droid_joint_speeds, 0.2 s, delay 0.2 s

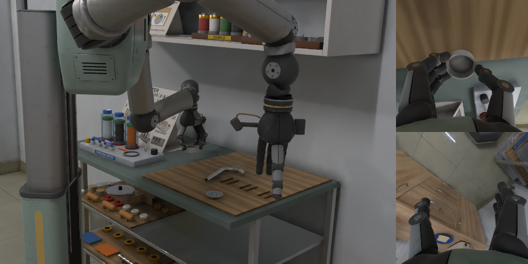R joints 116 53 -127 116 -70 7 59, 467 -301 281, 0 0 -100, 0 100 0, 126, tips 0 -75 145, 23 74 147, 0 74 147, -23 74 147. L joints 1 11 60 94 30 -108 -55, 244 637 94, 5 -5 -100, -82 -57 -1, 53, tips 0 34 144, 23 -30 146, 0 -37 147, -23 -29 146. Torso joints 866. Base. Camera 341 -1278 614, -4 97 -23, 100 4 2

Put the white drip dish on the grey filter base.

[0.00, 0.00, 0.00, 0.00, 0.00, 0.00, 0.00, 0.00, 0.000, 0.000, 0.000, 0.000, 0.000, 0.000, 0.000, 0.000, 0.000, 0.000, 0.000, 0.000, -0.17, -0.02, 0.62, 0.08, 0.00, -0.01, -0.18, 0.70, 0.000, 0.000, 0.000, 0.000, 0.000, 0.000, 0.000, 0.000, 0.000, 0.000, 0.000, 0.000, 0.000, 0.000, 0.000, 0.00]
